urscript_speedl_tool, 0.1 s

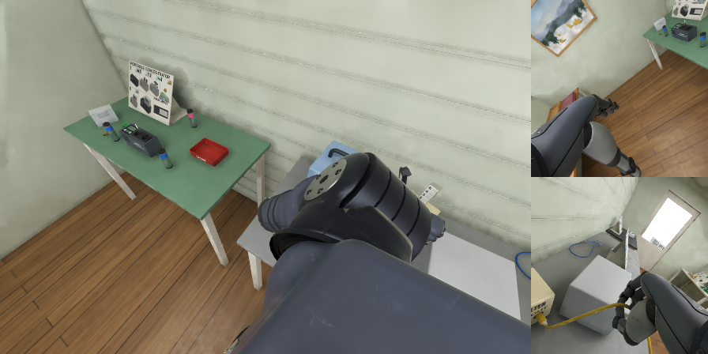R 483 616 289, 32 95 -3, 79 -28 -55, 0, tips 17 41 107, 19 51 108, 7 45 63, -11 43 56, -22 42 51. L -438 271 -61, 0 100 0, 85 0 -53, 96, tips 15 12 123, 21 -106 124, 4 -106 125, -13 -107 122, -28 -104 102. Base. Head -58 50. Camera 846, 0 77 64, 100 0 0

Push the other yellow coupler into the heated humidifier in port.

speedl(in_tool([0.003, 0.010, -0.021, -0.09, 0.01, -0.06]), a=5) # right
rq_move(255) # right
set_thumb([0.000, 0.000, 0.000]) # right
set_index([0.000, 0.000, 0.000]) # right
set_middle([0.000, 0.000, 0.000]) # right
set_ring([0.000, 0.000, 0.000]) # right
set_little([0.000, 0.000, 0.000]) # right
speedl(in_tool([0.000, 0.000, 0.000, 0.00, 0.00, 0.00]), a=5) # left
rq_move(0) # left
set_thumb([0.000, 0.000, 0.000]) # left
set_index([0.000, 0.000, 0.000]) # left
set_middle([0.000, 0.000, 0.000]) # left
set_ring([0.000, 0.000, 0.000]) # left
set_little([0.000, 0.000, 0.000]) # left
set_base([0.000, 0.000, 0.00])
set_head([0.00, 0.00])
